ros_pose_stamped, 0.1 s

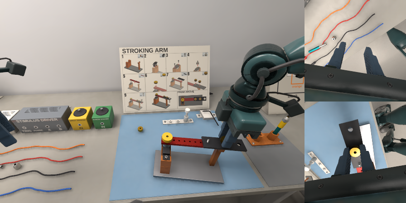R 332 -227 994, 0 0 -100, -98 21 0, 20. L 362 307 1043, 1 -1 -100, -80 -60 0, 40. Base. Head -6 37. Camera 115 -9 1301, 79 -8 -60, -10 -100 0
right_pose: {position: {x: 0.3321, y: -0.2273, z: 0.9944}, orientation: {x: -0.629, y: 0.777, z: 0.000, w: 0.002}}
right_gripper: {position: 0.0204}
left_pose: {position: {x: 0.3621, y: 0.3071, z: 1.0430}, orientation: {x: 0.894, y: -0.448, z: 0.006, w: 0.001}}
left_gripper: {position: 0.0403}
base: {forward: 0.0000, left: 0.0000, turn_left: 0.000}
head: {pan: -0.100, tilt: 0.650}

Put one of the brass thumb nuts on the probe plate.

right_pose: {position: {x: 0.3321, y: -0.2273, z: 0.9924}, orientation: {x: -0.667, y: 0.745, z: 0.000, w: 0.002}}
right_gripper: {position: 0.0000}
left_pose: {position: {x: 0.3623, y: 0.3071, z: 1.0428}, orientation: {x: 0.894, y: -0.448, z: 0.006, w: 0.001}}
head: {pan: -0.101, tilt: 0.650}
